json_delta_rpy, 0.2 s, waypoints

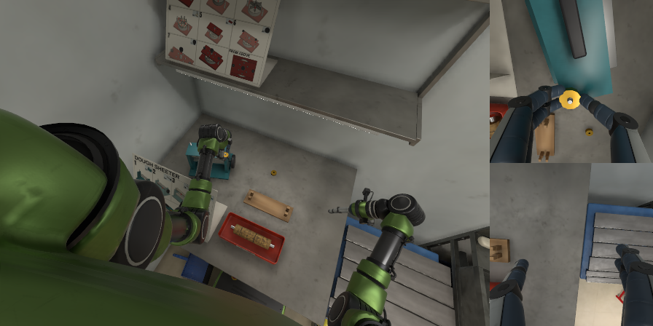R 518 -239 1029, 17 0 -98, 17 -98 3, 126, tips 0 -75 146, 12 74 147, -12 74 147. L 572 369 1019, 0 0 -100, 100 -2 0, 21, tips 0 20 145, 12 -18 146, -12 -19 147. Base. Head 26 57. Camera 97 31 1834, 49 24 -84, 44 -90 0

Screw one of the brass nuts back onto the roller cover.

{"right": {"position": {"x": 0.0, "y": 0.0, "z": 0.1}}, "left": {"position": {"x": -0.3, "y": -0.5, "z": 0.8}, "rotation": {"roll": 0.0, "pitch": 0.1, "yaw": -1.0}, "grip": 0.04, "thumb": {"thumb_x": 0.0, "thumb_y": -34.9, "thumb_z": -20.6}, "index": {"index_x": 0.0, "index_y": 26.6, "index_z": -12.7}, "middle": {"middle_x": 0.0, "middle_y": 28.9, "middle_z": -13.9}}, "base": {"forward": 0.1, "left": 0.0, "turn_left": 0.0}, "head": {"pan": -0.2, "tilt": 0.0}}
